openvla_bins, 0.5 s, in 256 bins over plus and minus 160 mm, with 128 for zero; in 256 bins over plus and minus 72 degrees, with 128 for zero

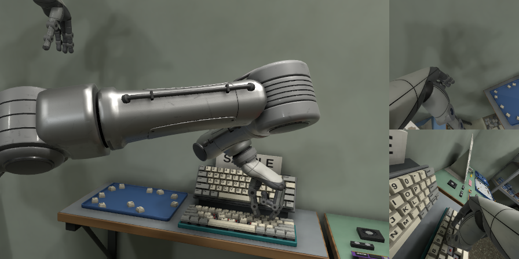R 184 219 925, -6 98 17, 96 11 -26, 12, tips 15 30 134, 16 69 135, 7 47 76, -11 44 67. L -372 -227 978, -7 98 17, -5 16 -98, 104, tips 9 10 133, 25 -112 135, 6 -113 135, -11 -113 131. Base. Camera 407, 6 -98 -17

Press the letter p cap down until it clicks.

114 123 132 131 127 135 28 128 130 128 128 127 127 128 128 130 128 127 130 128 128 128 128 128 128 255 128 128 128 128 128 128 128 128 128 128 128 128 128 128 128
